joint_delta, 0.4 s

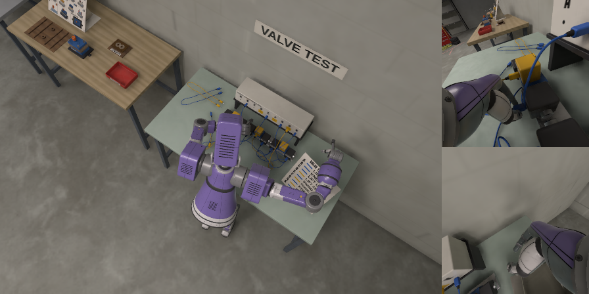R joints 61 101 -40 95 96 -66 78, 421 -522 325, 30 54 -79, 38 -82 -42, 14, tips 15 27 124, 15 68 125, 7 43 74, -10 40 66. L joints 78 17 -86 89 36 -104 157, 501 54 62, 26 -18 -95, -17 -97 14, 2, tips 15 -36 124, 15 -64 126, 7 -43 74, -10 -40 66. Torso joints 494. Base. Camera -582 -171 2198, 39 12 -91, 35 -94 2

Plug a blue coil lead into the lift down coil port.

R499497502497498498499500t500500500i500500500m500500500r500500499 L503488502475499509489498t503472487i505532486m500500495r500500495 B500500500
